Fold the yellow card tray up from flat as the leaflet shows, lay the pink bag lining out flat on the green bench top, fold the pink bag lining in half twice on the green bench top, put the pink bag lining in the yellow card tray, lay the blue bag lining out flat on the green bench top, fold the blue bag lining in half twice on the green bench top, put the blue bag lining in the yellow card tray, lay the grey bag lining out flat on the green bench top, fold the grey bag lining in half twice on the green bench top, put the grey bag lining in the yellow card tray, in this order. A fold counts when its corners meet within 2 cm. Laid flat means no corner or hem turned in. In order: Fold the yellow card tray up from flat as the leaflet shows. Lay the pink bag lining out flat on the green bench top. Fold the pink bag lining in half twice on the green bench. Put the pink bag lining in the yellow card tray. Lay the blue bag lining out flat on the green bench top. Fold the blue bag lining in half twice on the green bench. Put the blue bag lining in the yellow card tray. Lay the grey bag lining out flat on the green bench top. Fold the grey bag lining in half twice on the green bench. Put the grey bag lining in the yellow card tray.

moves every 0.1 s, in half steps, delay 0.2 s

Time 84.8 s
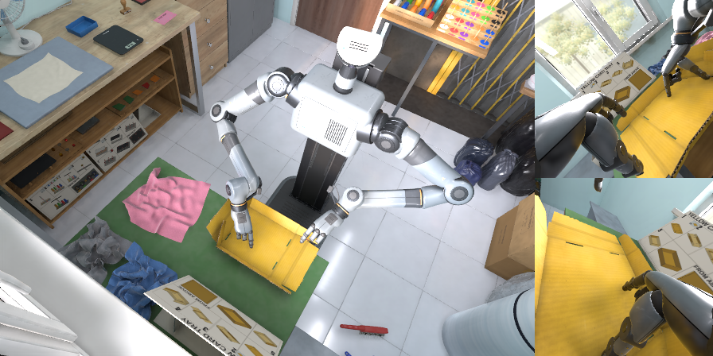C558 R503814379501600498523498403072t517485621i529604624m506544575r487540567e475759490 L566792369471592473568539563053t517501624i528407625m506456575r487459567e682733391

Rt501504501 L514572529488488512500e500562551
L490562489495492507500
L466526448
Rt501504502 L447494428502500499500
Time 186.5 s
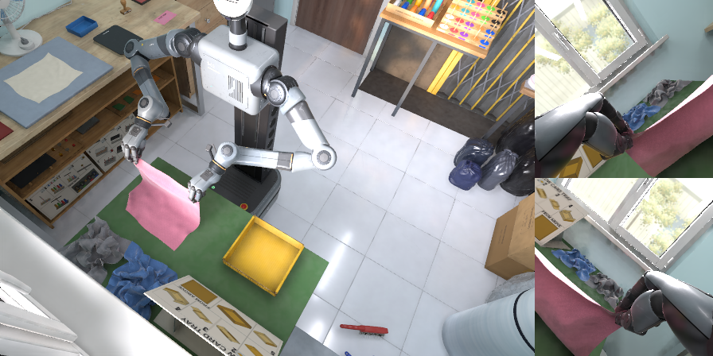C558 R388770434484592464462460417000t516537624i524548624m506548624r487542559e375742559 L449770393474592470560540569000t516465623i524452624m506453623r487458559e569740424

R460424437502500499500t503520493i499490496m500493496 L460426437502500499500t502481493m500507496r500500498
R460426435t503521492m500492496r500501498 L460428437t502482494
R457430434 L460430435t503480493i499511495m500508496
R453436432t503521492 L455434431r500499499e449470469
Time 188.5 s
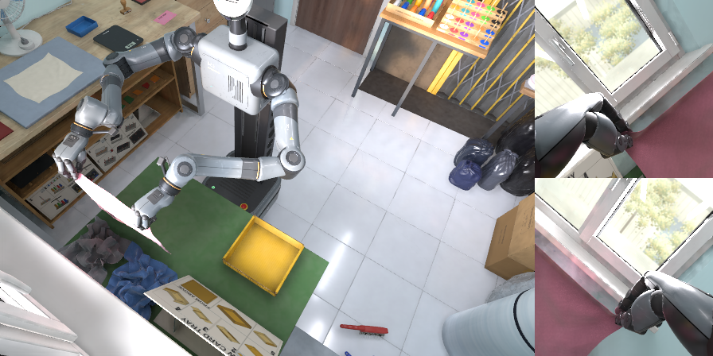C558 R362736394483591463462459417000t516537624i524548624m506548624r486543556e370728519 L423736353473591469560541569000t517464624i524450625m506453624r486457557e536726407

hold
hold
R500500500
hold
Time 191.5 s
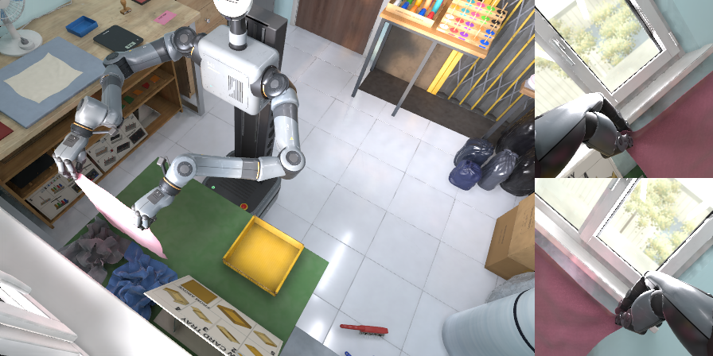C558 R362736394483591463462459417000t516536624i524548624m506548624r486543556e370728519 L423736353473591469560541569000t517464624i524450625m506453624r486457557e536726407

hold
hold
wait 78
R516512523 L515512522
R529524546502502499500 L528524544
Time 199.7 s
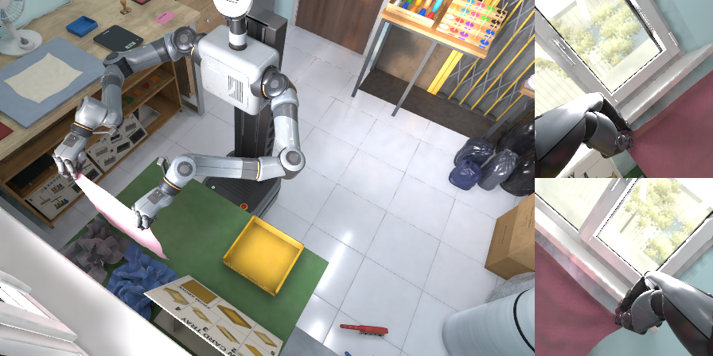C558 R362736394483591463462459417000t516537624i524548624m506548624r486543556e370728519 L423736353473591469560541569000t517465624i524451624m506454624r486457557e536726407

R536530556t502513496i500494498m500496498 L536530556e548516512
R536528556500500500500t502515495i499493497m500495497 L536530556t501488496i499508497e546512513
R535534554t502517495i499492497m500494497 L534534552t501486495m500505497e545512514
R533536550t502519493i499491496m500493496 L532536551t501484494i499510496m500506496e541514516
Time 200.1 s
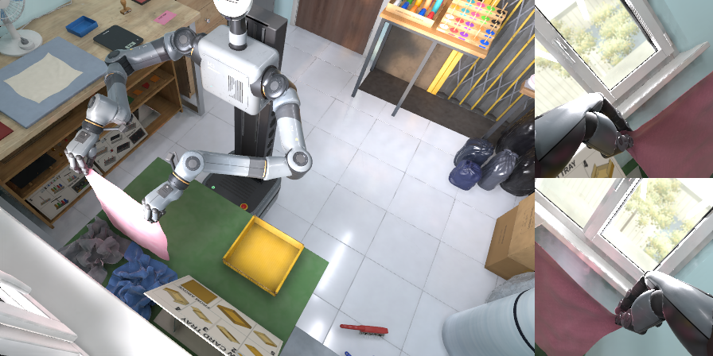C558 R369742404483591463461459417000t516537624i524549624m506548624r486543556e369732529 L430742364473591469560541569000t517465624i524451624m506454624r486457557e546729409

R533540550t503520493i499490496m500492496 L532540551t501482494i499510496m500507496e542516517
R533540550t503522491i499488495m500491495 L533542550500500500500t501484495m500506497e538516519
R534548552500500500500t502516495i499491497m500494497 L534550552t501482494m500507497e540520523
R535556554t502514495i499493497m500495497 L534556552t501484495m500506497e539522525
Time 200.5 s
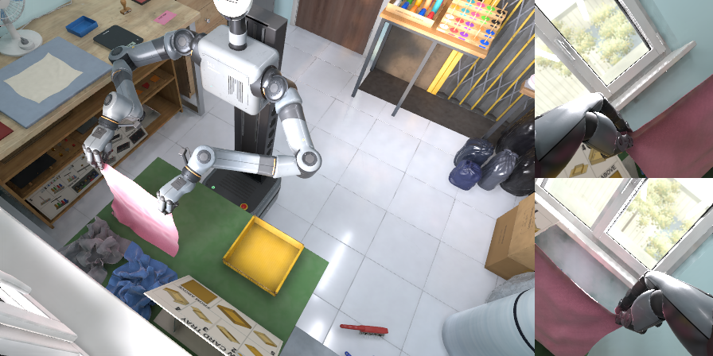C558 R376750415483591463461459417000t516537624i524549624m506548624r486543556e370736540 L437750375473591469560541569000t517464624i524451624m506454624r486457557e555732413

R534562552t502512496i500494498m500496498 L533562553500500500500t502482494m500507496e537524526
R534564552500500500500t502512496 L533564553t501483494i499509496m500506496e536526529
R533564550 L532564551498500501500t501485495i499508497m500505497e535526530
R533564550498500501500 L533564550t501489497i500506498m500503498
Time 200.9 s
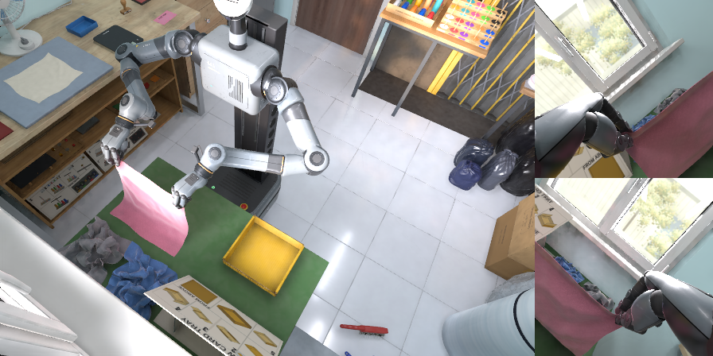C558 R383763427483591462461459418000t516537624i524548624m506548624r486543556e373741551 L445763386472591469559542569000t517464624i524451624m506454624r486457557e563738419

R534566552e524520553 L533566550498500501500
R534564552496498502500e526518554 L533564550496500502500
R534566552493498504500e534526557 L533568553495500504500
R532566551491500504500t502513496e541530558 L532566551495500507500
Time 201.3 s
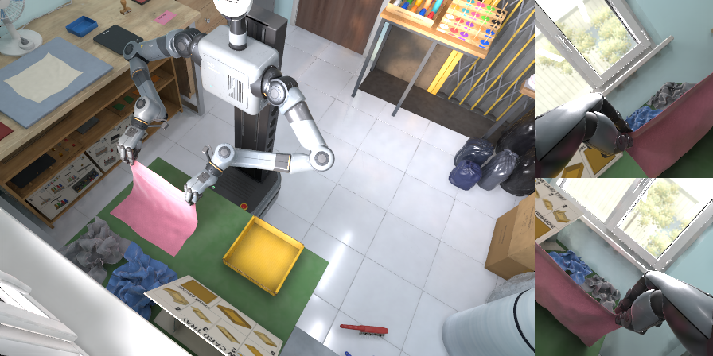C558 R391777438482590461462457418000t516537624i524548624m506548624r486543556e378746562 L452777397471590467559544568000t517464624i524451624m506454624r486457557e571743427

R532566551489500505500e546528558 L533566550491500509500
R533566553487500506500t502515495i499493497m500495497 L533566550489500510500
R534566552485500505500t502513496i500494498m500496498 L534568552489500510500
R533566553486500507500t502515495i499493497m500495497e558522554 L533568550487500511500e525520550
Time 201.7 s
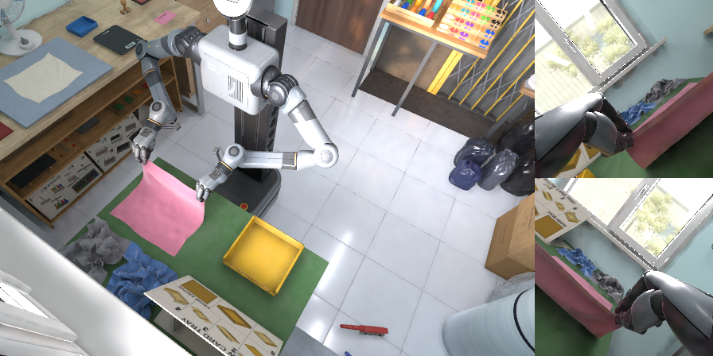C558 R397790449478586454464449422000t516537624i524548624m506548624r486543556e388752575 L459791408466586461556551565000t517464624i524451624m506454624r486457557e578750438

R532566551486500507500t502517494i499492497m500494497e551514546 L533568550487500511500e519516544
R533564549486500507500t502519493m500493496e543508539 L533564549487500511500t501486495i499508497m500505497e515516540
R529554546486500507500t503521492i499491496m500492495 L528554544487500511500t501488497i499507498m500504498e510514531
R526546541486498507500t503523491i499489495m500491495 L526546539489500510500t501489497m500503498
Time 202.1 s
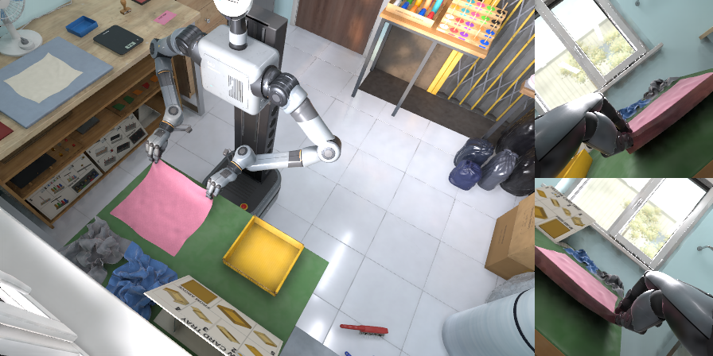C558 R404804460474579445466439428000t516537624i524548624m506547624r486543556e399756585 L466805419460579453551561560000t517464624i524451624m506454624r486457557e582754448

R522540536485498505500 L524542535489502510500t501488496m500504498
R520536532487500504500i499489495 L521538534488502508500t501489497m500503498
R514522520493500504500t502516495i499492497m500494497 L513524523494500505500
R506510508t502511497i499494498m500496498 Lm500504498
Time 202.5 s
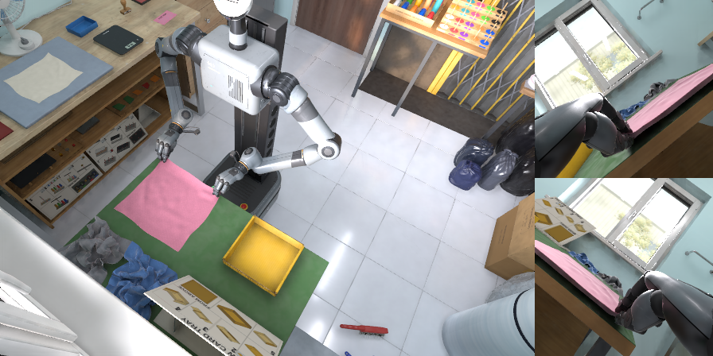C558 R410813468471572437469430435000t516538624i524549624m506547624r486543556e402756588 L471813427454571447547570554000t517464624i524451624m506454624r486457557e583757452

Lt501487496i499508497m500506497
R499500498500500500500 Lt501486495i499509497
Lt501484494i499510496m500508496
Lt502482493i499512495m500509495
Lt502481492i499513495
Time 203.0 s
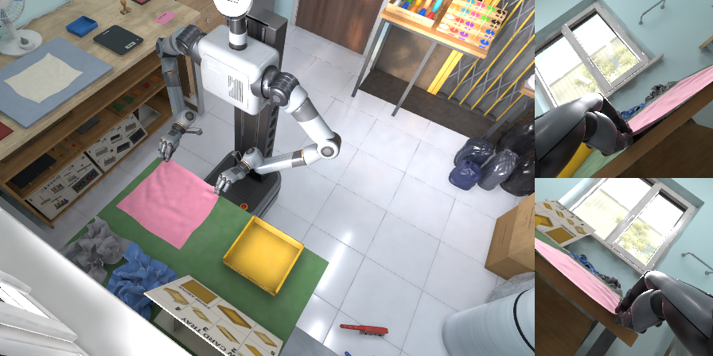C558 R410814469470571436470429436000t516538624i524549624m506548624r486543556e403756588 L471814428453570446545571553000t517462624i524450625m506453624r486457557e583757453

hold
R499498498
R499496498
Lm500509495
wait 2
R503500501t501509497i500496499m500498499r500500501 Lt502483494i499510496m500506496
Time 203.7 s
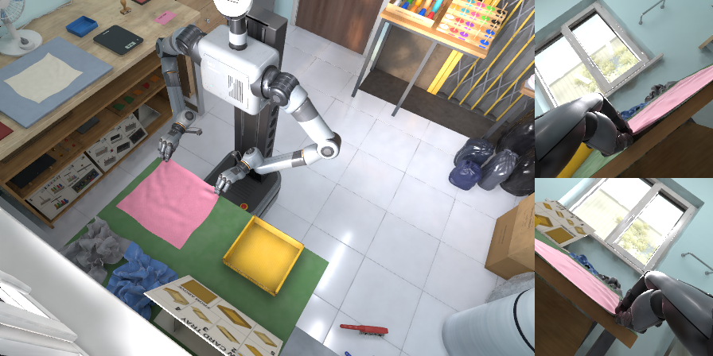C558 R410814468470571436470429436000t516538624i524549624m506548624r486543556e402756588 L471814428453570446545571553000t517462623i524450625m506453624r486457557e583757453

R503502501t501500499i501509502m500508500r500499505 L503508501499500498500t501496497i500498499m500494499r500502504
R500502500498500501500t500489500i502518501m500517501r500497509 Lt500510500i501485502m500483501r500500506
R500502500t500485500i502519501m500522501r500499507 L501508502500500500500t499516500i502481500m500478501r500502509
Ri502516500m500517500r500500506 L500504500t499520502i502481499m500480501r500502507
Ri501508499r500500503 Lt499522502i501489499m500490500r500501504
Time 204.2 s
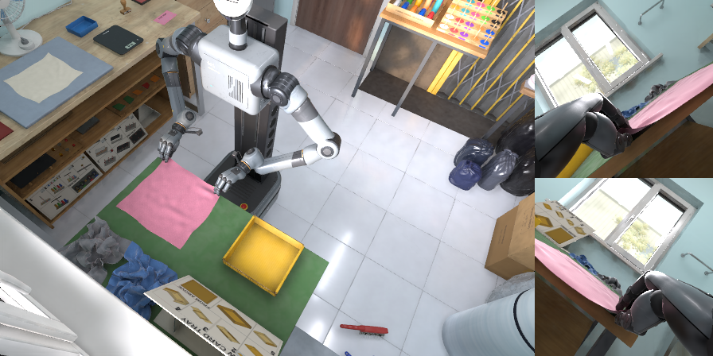C558 R411814469470570436470429436016t517530624i525563626m506562625r487541563e403756588 L472814428453569445545572553006t518462621i525439626m506439625r487458562e583757453

R501500502498500501500 Lt499523503i500496500r500501502
R504500507500500500500r500499501 L504502503t499512501
R520492532507500496500 L520492532506500495500t500499500i500501500
R536480556518500491500 L534480557514500487500t500494500
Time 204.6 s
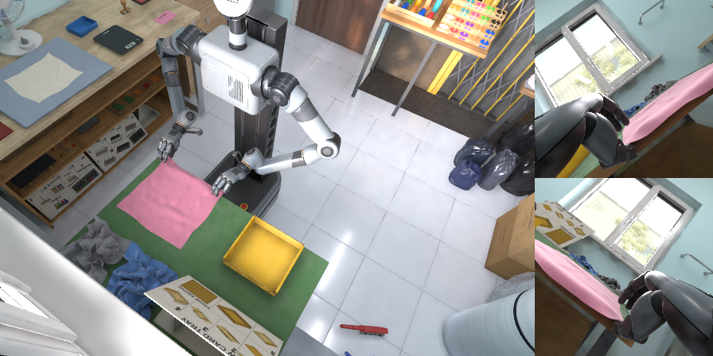C558 R411814470470571436470429436032t517523624i526571625m506571624r487541566e403756588 L473815429453570446546571553039t516484624i526429625m506429625r487460567e583757453

R526456539525500488500 L524456540520500481500t500494500
R503438501530500488500 L501438502525500479500
R479438461531500487500e484490494 L478436464527500478500e505470469
R465448437527498487500e462510463 L462446441523502480500e486486453
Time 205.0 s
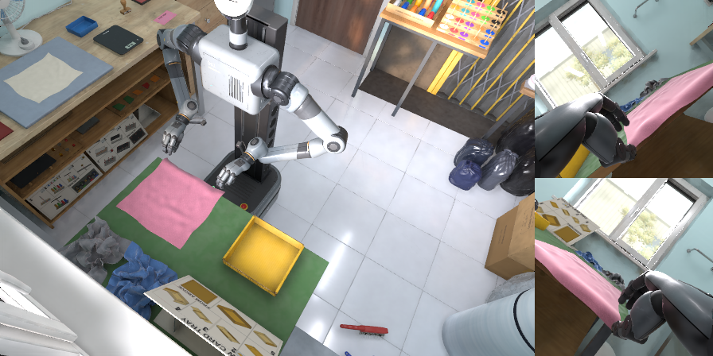C558 R415806476476582448465443426032t517523624i526571625m506571624r487540567e403747596 L477807436462582456553558562032t517478624i526429625m506429625r487460567e590750455

R456468423520498490500e452524439 L452464423515502486500e470502448
R450484415513498496500e452532423 L448482416509502491500e459510447
R447490410510498497500e452530415 L445490411508502494500e453510445
R446492408509498496500e453520412 L446490408508502494500e451506444
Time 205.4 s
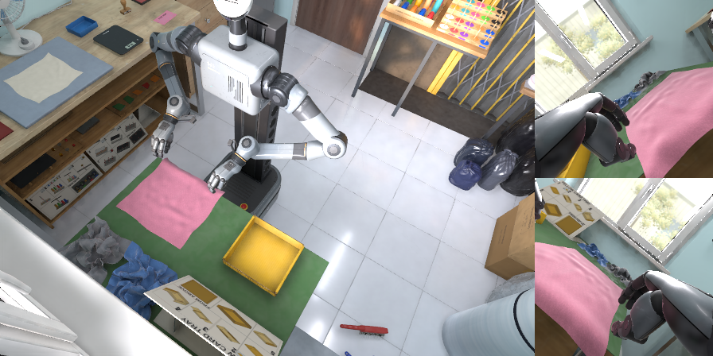C558 R407798461483590461463457418032t517523624i526571625m506571624r487540567e394752584 L467799421472590468560543567032t517477624i526429625m506429625r487460567e584749444

R446494408509498496500e459514411 L446492408506502495500e447504446
R445494409507498496500e464510413 L445494409505502496500e444502449
R444500412e473508417 L445498411e442504455
R444506412e481510420 L445504411
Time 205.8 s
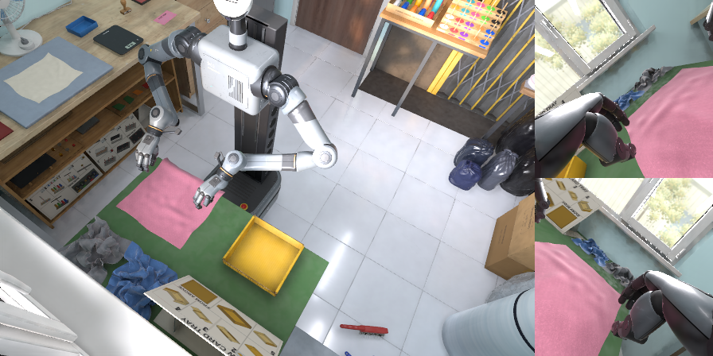C558 R395797442486593467464464414032t517523624i526571625m506571624r487540567e385755565 L456798401475593473563537568032t517477624i526429625m506429625r487460567e573750433

R445512414498500501500e492514424 L446512413
R443516414496500502500e498514428 L446516413497500504500
R443520414495502503500e503514428 L446518413495500504500
R444524416492502502500 L447522414495498504500
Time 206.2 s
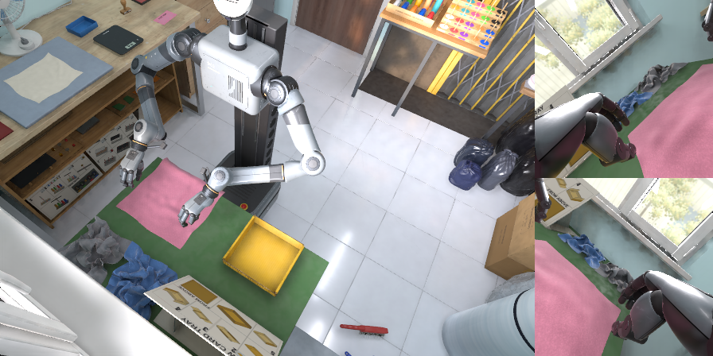C558 R383799423486593467464464414032t517523624i526571625m506571624r487540567e382757549 L443800383474593473563537568032t517477624i526429625m506429625r487460567e560752425

R447534423 L453536421495498504500
R454548438495500503500 L461550434
R474556466 L477556462
R490556489 L493554486498500501500
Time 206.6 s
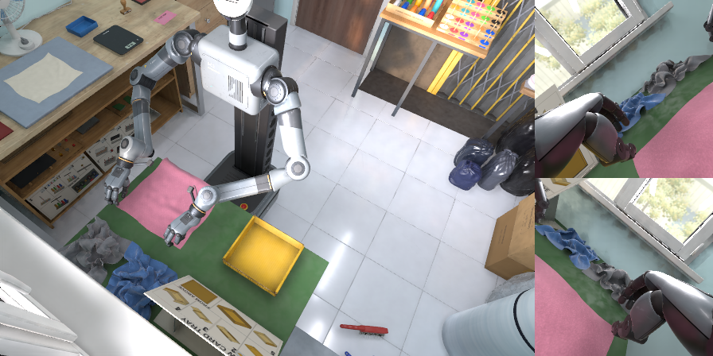C558 R373806406485592463464460415032t517523624i526571625m506571624r487540567e385761534 L433807366473592471562540567032t517477624i526429625m506429625r487460567e546757423

R492536493 L497536490
R486518485 L491514482
R481516474t500497500 L484512472
R478512473t500496500 L483508470
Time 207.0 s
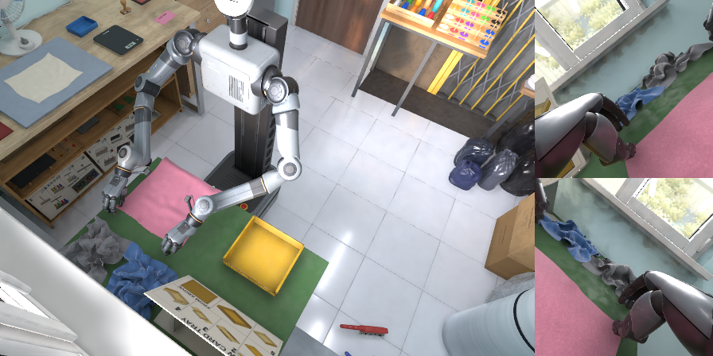C558 R371812403484591462465459416029t517526623i526571625m506571624r487540567e389764529 L431813363472591470562541567030t517476623i526429625m506429625r487460567e540760425

R486494485 L490490480t500503501e491486486
R497472504t500494501e481482507 L502470499e513480485
R522468540500502500500t500497501e477486544 L526466536e549484496
R546476580502502499500t500500501 L555478576502498499500t500499500e577492512
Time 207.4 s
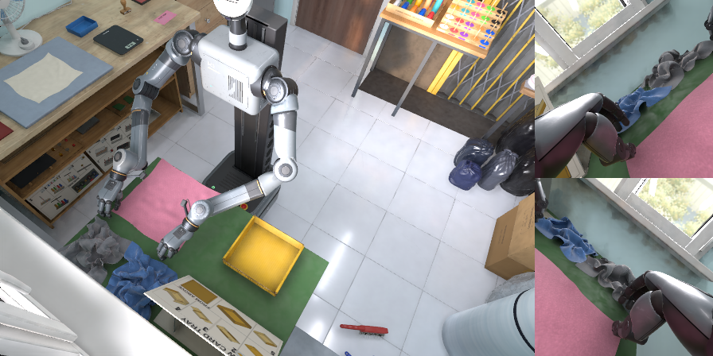C558 R368810399484592463465460416032t517522623i526571625m506571624r487540567e387761527 L429810359472591470562541567032t517478624i526429625m506429625r487460567e539757422

R558484601504502498500t500502500 L568484594e587496522
R557484599 L568486594501498497500
R554490598504502498500 L566490590503500496500
R554490598 L565490588503500496500
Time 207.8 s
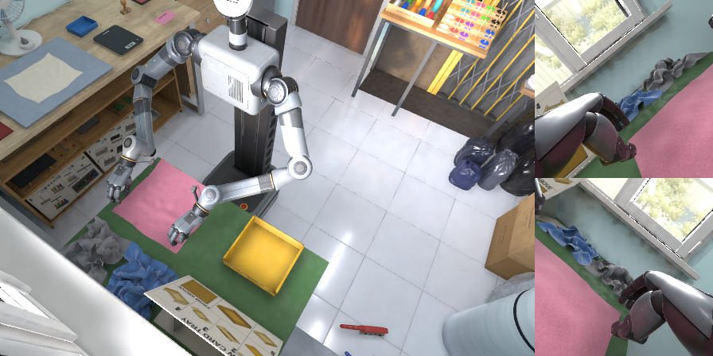C558 R378805418484592464463461416032t517523624i526571625m506571624r487540567e384760545 L441806376473592471562540568032t517477624i526429625m506429625r487460567e556756426

R556488597504500498500 L567490592503498496500e571480532
R556488597504500498500 L565488593504498498500e567476532
R557488599505502497500e510472580 L565488593504498498500e566474535
R557488599e513468581 L567490592503498496500e563472538
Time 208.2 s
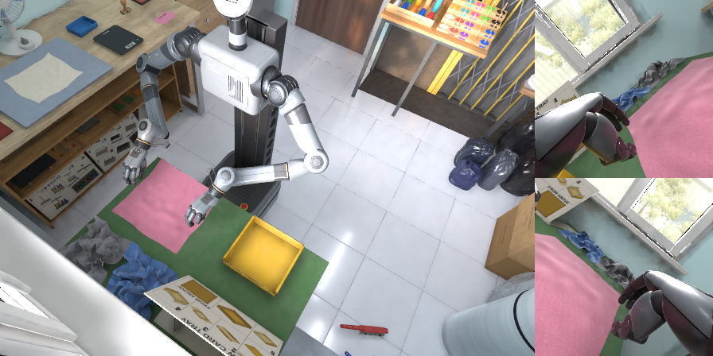C558 R390802438485593466462463415032t517523624i526571625m506571624r487540567e387758563 L455803395475593472562537569032t517477624i526429625m506429625r487460567e571752433

R556488597504502498500e518466578 L566488590503498496500e559468538
R552488593504502498500 L562488586e554466538
R532492558 L537494553502500499500
L514500520
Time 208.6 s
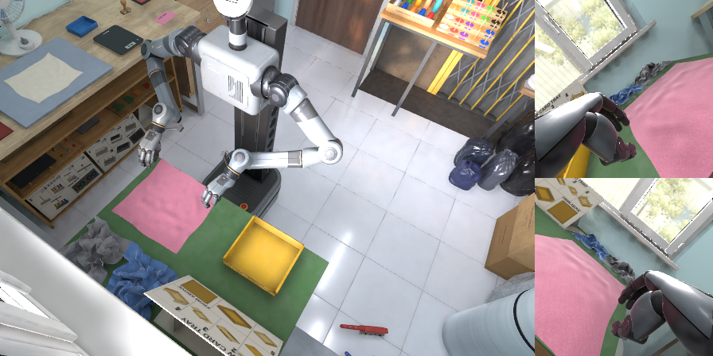C558 R401799459486594468460465415032t517523624i526571625m506571624r487540567e390751580 L469800414477593473561536570032t517477624i526429625m506429625r487460567e584746441

hold
hold
hold
hold
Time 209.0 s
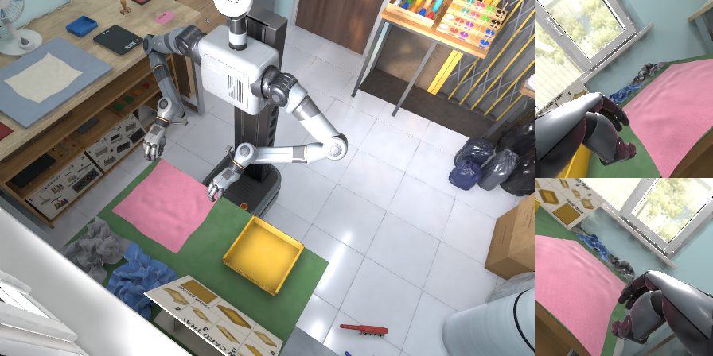C558 R403799461486594469460466415032t517523624i526571625m506571624r487540567e391749582 L471800416477594474561535571032t517477624i526429625m506429625r487460567e585745443

R502498504 L504498503
R502500504 L504498503
hold
R501500502
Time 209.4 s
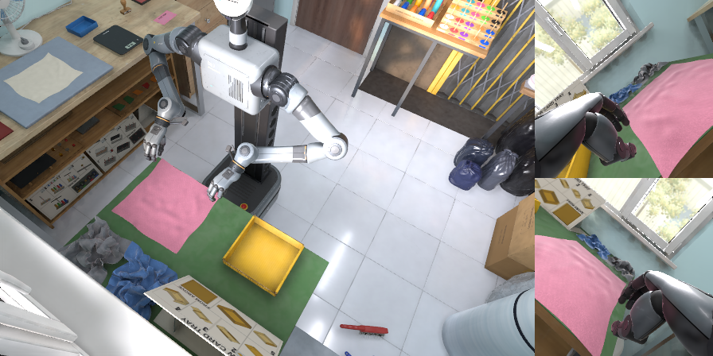C558 R403799462486594469460466415032t517523624i526571625m506571624r487540567e391749582 L471800417477594474561535571032t517477624i526429625m506429625r487460567e586744443

hold
hold
R492514475498500501500t500496500i500503500m500503500 L471514492498500501500t500503500i500498500m500498500
R484528452496500502500t500491500i501509500m500509500 L444528485496500502500t500508500i501492500m500492500
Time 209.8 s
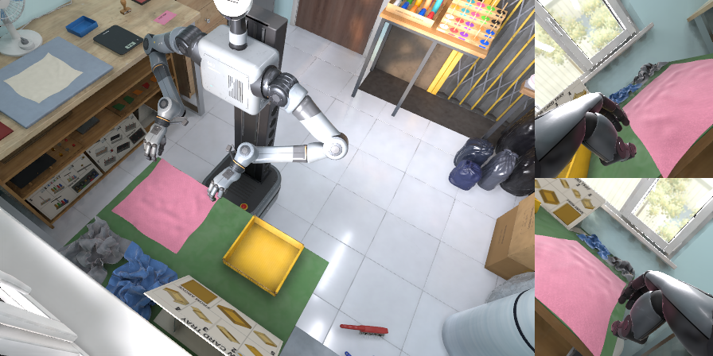C558 R403799462486594469460466415032t517523624i526571625m506571624r487540567e391749583 L471800417477594474561535571032t517477624i526429625m506429625r487460567e586744443

R481536447496500502500t500486500i501514500m500514500 L438536483497500504500t500514500i501487500m500487500
R487538460496500502500t500483500i502517500m500517500 L453536485t500517500i502483500m500483500
R494538478t500483500i501516500m500516500 L475538494t500517500i502483500m500483500
R502536499 L495536503498500501500
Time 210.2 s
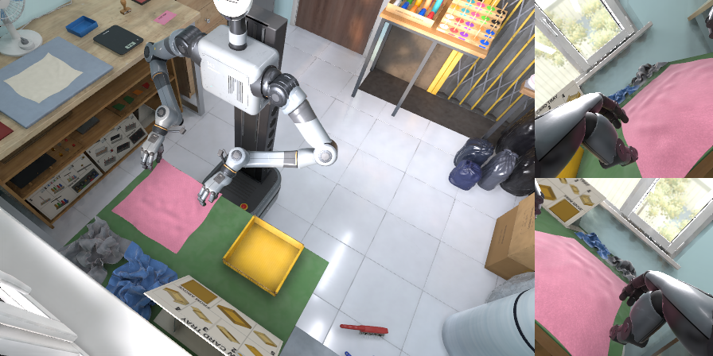C558 R400806452485593467460463416057t517511624i527584625m506584625r487540567e393757575 L460807413476593472561537570056t517489624i527417625m506417625r487460567e576756442

R511522519m500505500e511502514 L511522514e504504509
R521510534500500500500e509492527 L519508524e515494508
R518490527496500502500t500492499 L514488520499500503500t501507499e518492509
R511472519491500504500t500490499 L512470516494500505500t500510499e519490511
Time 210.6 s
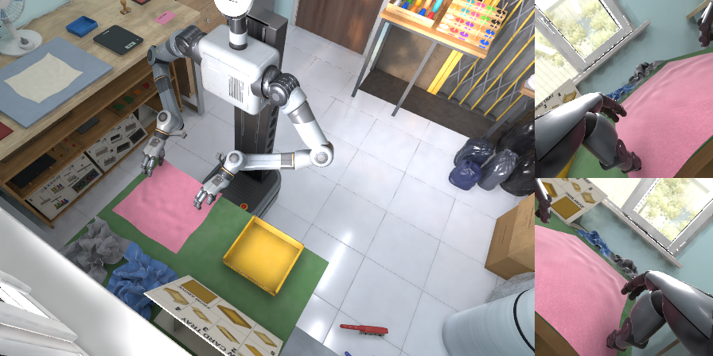C558 R402810455484593466461463416072t517506624i528594625m506594625r487540567e395758577 L461810416475593471561538570072t517494625i528406625m506405625r487460567e576758444

R524470540479500508500 L527472538482498513500t500505499e534488533
R540488569470500512500t500499500e564482582 L546492567475498521500t500501500e545490556
R547520577466500517500t500502500e559482571 L550522576472500525500t500499500e540496560
R540550563466500517500e535492534 L541548562470502526500e517508545
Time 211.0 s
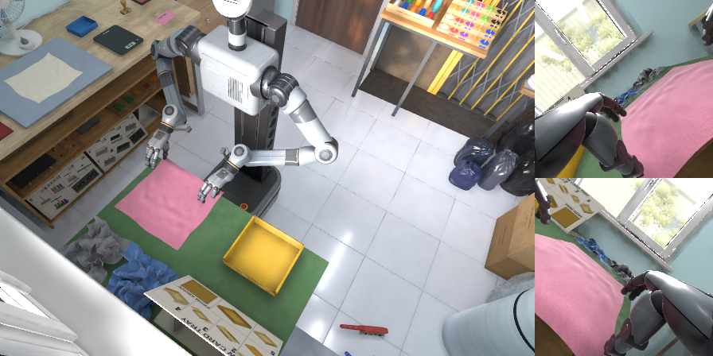C558 R407805463479587454463450422081t516497623i528594625m506595625r487540567e402755588 L466806423467586461556550566081t517503624i528405625m506405625r487460567e583755450

R519572531465498515500 L518570529472502525500t500499500e490526525
R497574499467498514500 L498574496476502523500e468540507
R481548469479498508500 L481550469485500514500e463534492
R472516456 L472518456494500505500
